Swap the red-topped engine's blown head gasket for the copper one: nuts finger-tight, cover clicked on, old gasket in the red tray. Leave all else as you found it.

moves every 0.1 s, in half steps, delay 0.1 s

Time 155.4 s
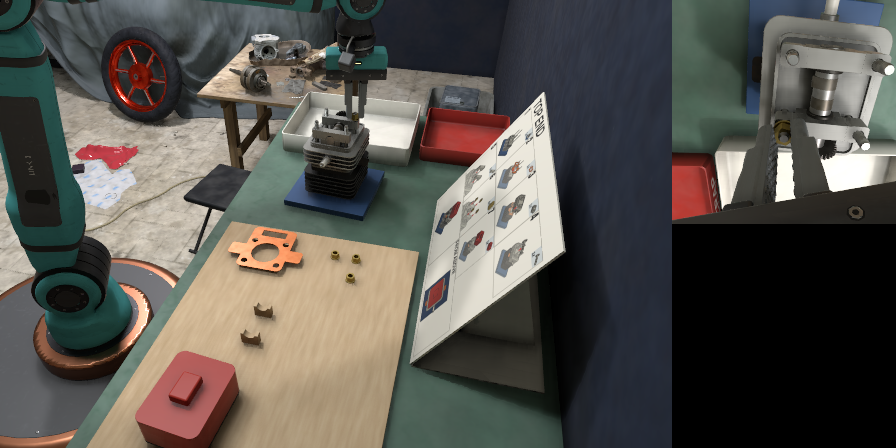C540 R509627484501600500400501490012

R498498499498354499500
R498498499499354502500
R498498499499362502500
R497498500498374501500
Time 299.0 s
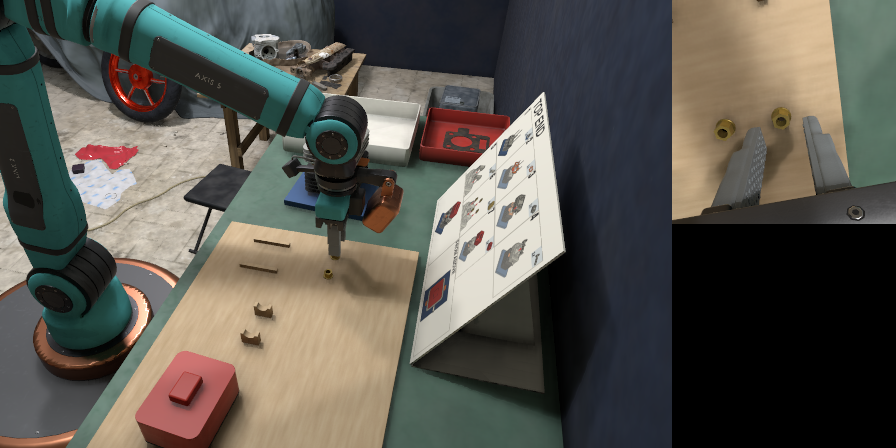C540 R500660426500600500524500597031

hold
R496510499498502500500
R491522498
R491528498
R494524500500502500500
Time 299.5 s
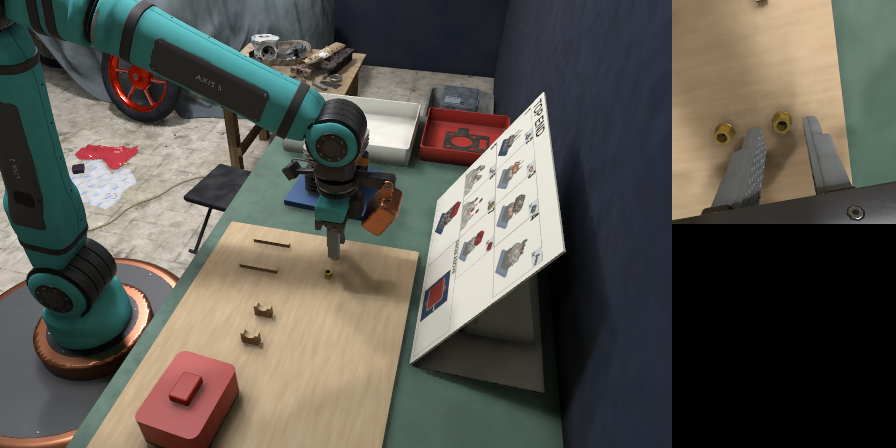C540 R499663426500600500525500597031

R496514501
R498506501500500500476
hold
hold
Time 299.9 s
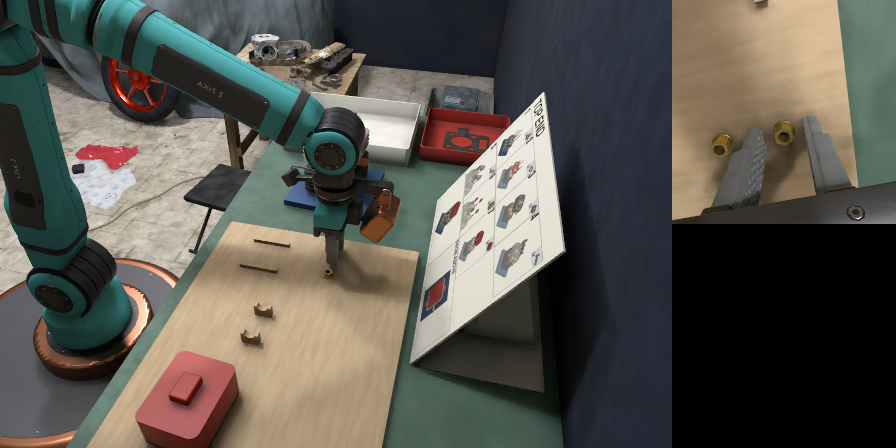C540 R499665426500600500525500597020

hold
R499494502
R499476502500496500500
R499452502500484500500
R498420509500452500500
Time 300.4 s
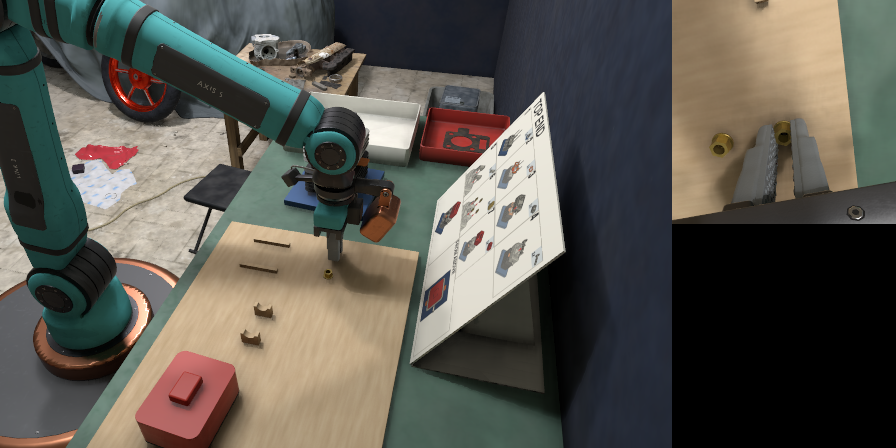C540 R499665426500600500525500597012

R495398515500418500500
R493392530500388500500
R490394539500372500500
R490406549500366500500
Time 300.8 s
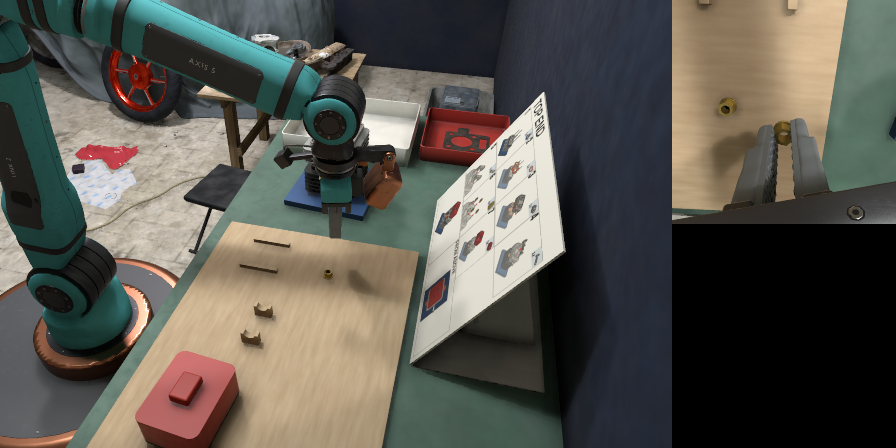C540 R498649428500600499480501598012

R489416557502364501500
R490424562502364501500
R487432567502364501500
R487440571501364502500
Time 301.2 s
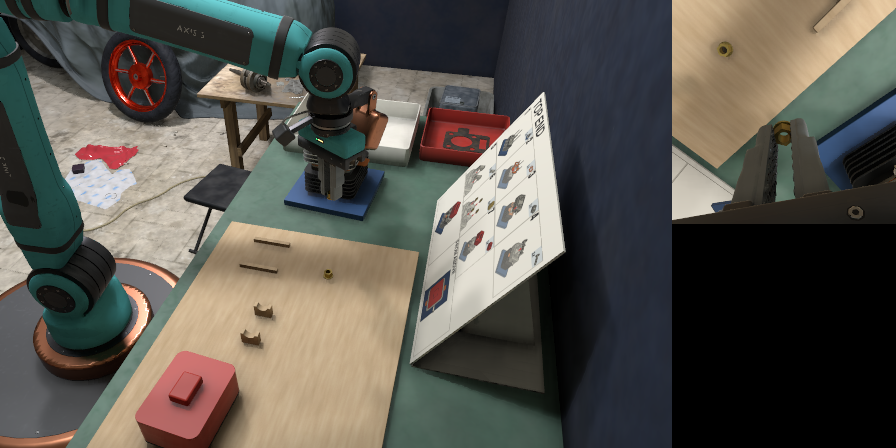C540 R497637436500600500424501565012

R487446574501364502500
R486448577501364502500
R485452581500364500500
R483454583500364500500
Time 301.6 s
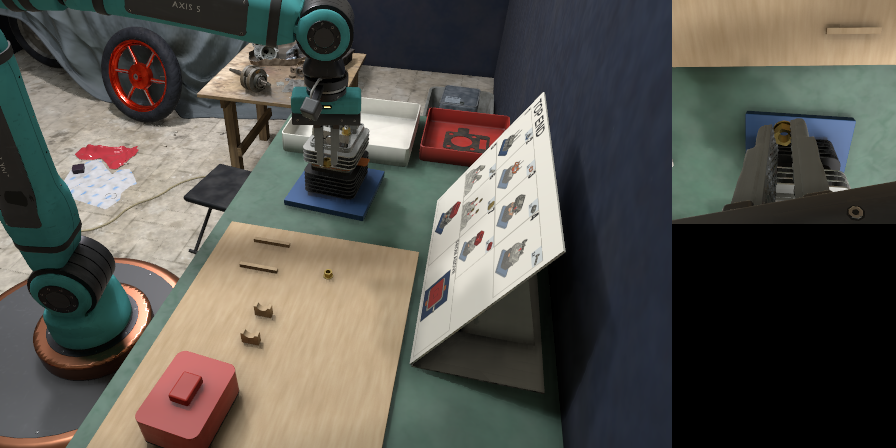C540 R495628448500600500400500495012

R484456589500364500500
R482458595502364501500
R482464600502366501500
R482480594501384501500
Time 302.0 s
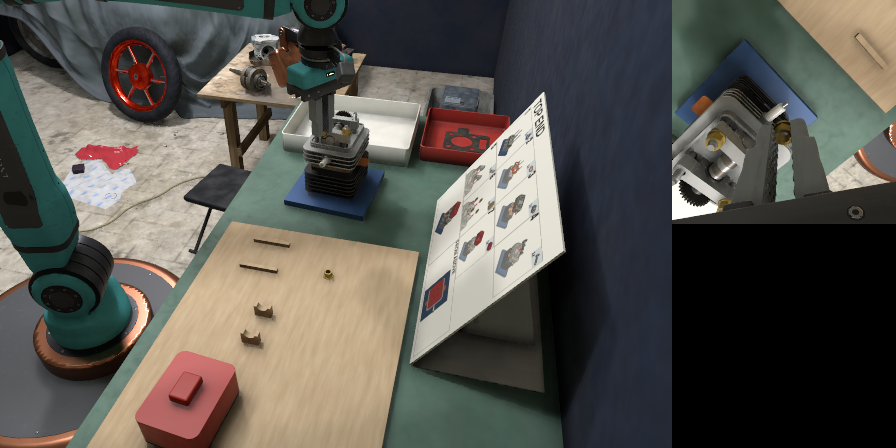C540 R493621461500600499431500427012

R485498581500406500500
R490514554500436500500
R494524531500460500500
R496520511500480500500
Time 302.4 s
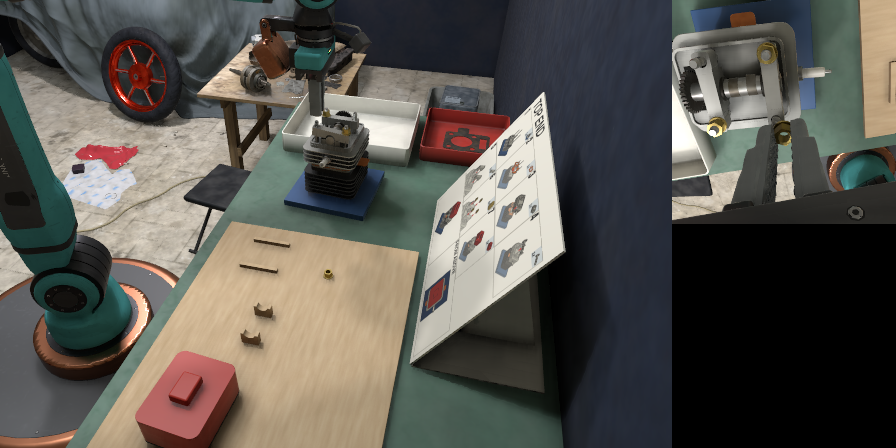C540 R491619475500600499482499402012

hold
hold
R498498500
R498498500
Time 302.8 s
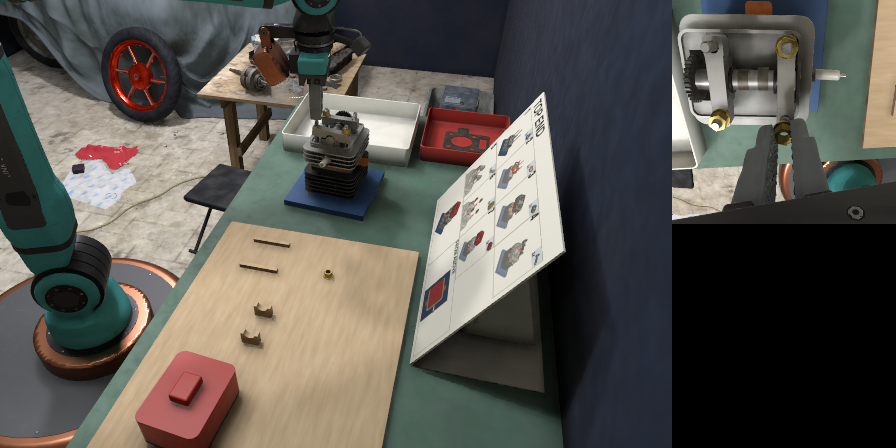C540 R490622477500600499491499400012

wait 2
R498498498502500500500
hold
R498500498
R498502498
R498508500
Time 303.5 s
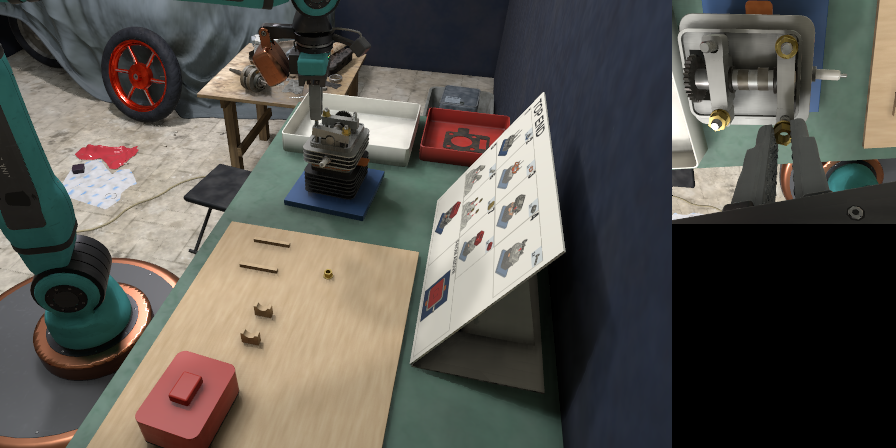C540 R490622476500600500491500400012

R498510500
R498512500
R498514498
R498514500
